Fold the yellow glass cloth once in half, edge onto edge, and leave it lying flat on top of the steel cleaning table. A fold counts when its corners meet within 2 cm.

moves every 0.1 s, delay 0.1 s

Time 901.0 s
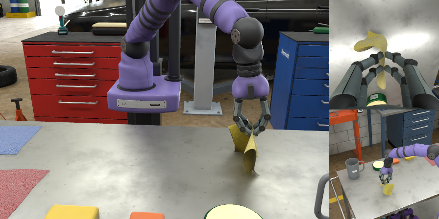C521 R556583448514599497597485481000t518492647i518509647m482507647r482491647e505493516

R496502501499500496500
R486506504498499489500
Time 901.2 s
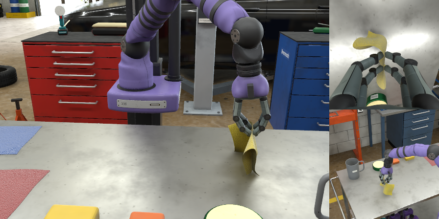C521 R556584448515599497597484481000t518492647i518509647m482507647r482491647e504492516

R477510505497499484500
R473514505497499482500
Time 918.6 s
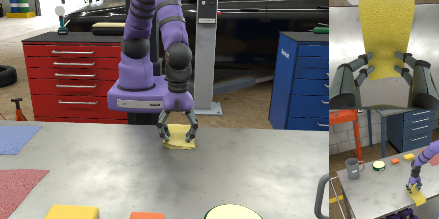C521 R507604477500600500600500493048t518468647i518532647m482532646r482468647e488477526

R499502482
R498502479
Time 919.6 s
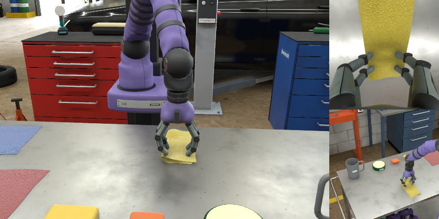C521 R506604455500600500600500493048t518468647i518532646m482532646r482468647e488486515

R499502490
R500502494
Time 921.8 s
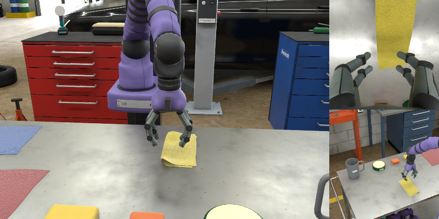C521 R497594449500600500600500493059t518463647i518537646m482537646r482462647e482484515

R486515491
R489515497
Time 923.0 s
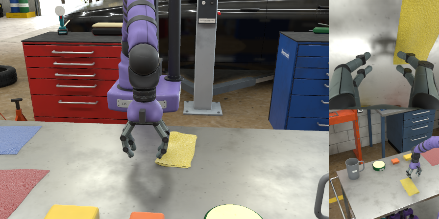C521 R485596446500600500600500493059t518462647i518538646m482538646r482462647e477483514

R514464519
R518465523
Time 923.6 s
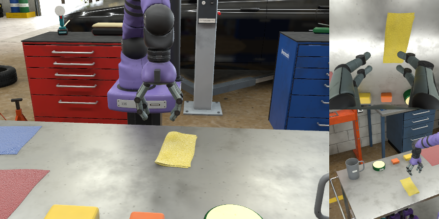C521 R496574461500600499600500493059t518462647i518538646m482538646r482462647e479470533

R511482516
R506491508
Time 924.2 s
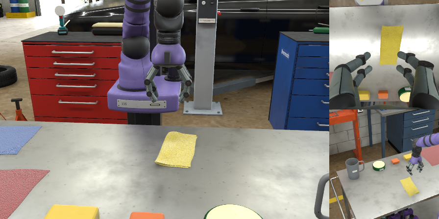C521 R500567467500600500600500493059t518462647i518538646m482538646r482462647e478467538

hold
hold
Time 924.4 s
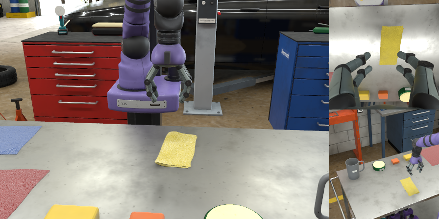C521 R500567467500600500600500493059t518462647i518538646m482538646r482462647e478467538

hold
hold
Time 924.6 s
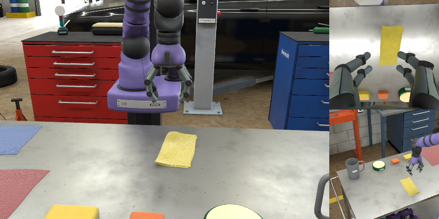C521 R500567467500600500600500493059t518462647i518538646m482538646r482462647e478467538

hold
hold
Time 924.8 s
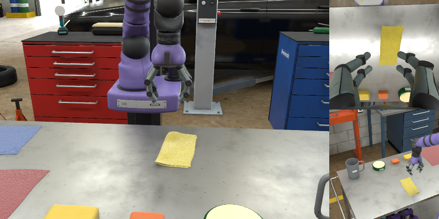C521 R500567467500600500600500493059t518462647i518538646m482538646r482462647e478467538

done
